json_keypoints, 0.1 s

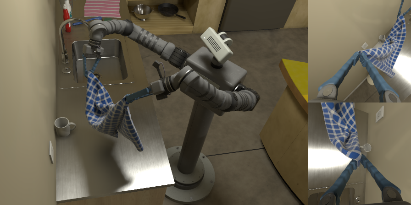R 563 -469 359, 50 16 -85, 82 -40 40, 2. L 693 -47 606, 52 -66 -54, -76 -8 -64, 2. Camera 1343 523 1567, -55 -38 -75, -64 76 8
{"right": {"points": [503.5, -488.5, 461.2, 554.0, -464.9, 354.4, 571.8, -473.5, 363.1]}, "left": {"points": [630.7, 31.9, 671.0, 684.9, -47.9, 598.7, 701.5, -46.2, 612.6]}}

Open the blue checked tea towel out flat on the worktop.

{"right": {"points": [488.5, -543.5, 488.4, 542.1, -548.2, 380.7, 558.1, -555.5, 390.9]}, "left": {"points": [661.9, 8.9, 619.4, 728.0, -57.0, 543.0, 743.9, -57.2, 560.7]}}
